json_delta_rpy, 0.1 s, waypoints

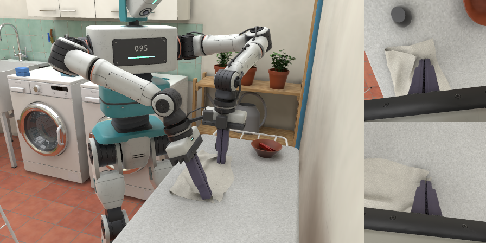R 636 9 897, 28 30 -91, 73 -68 0, 2. L 483 152 893, 1 -1 -100, 71 70 0, 2. Camera 1225 -338 1345, -85 40 -35, 42 91 1

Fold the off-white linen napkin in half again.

{"right": {"position": {"x": 0.8, "y": 0.6, "z": -1.0}, "rotation": {"roll": -0.3, "pitch": 0.5, "yaw": 0.1}, "grip": 0.00}, "left": {"position": {"x": -0.6, "y": 0.9, "z": -4.0}, "rotation": {"roll": 0.4, "pitch": 0.2, "yaw": 0.3}, "grip": 0.04}}
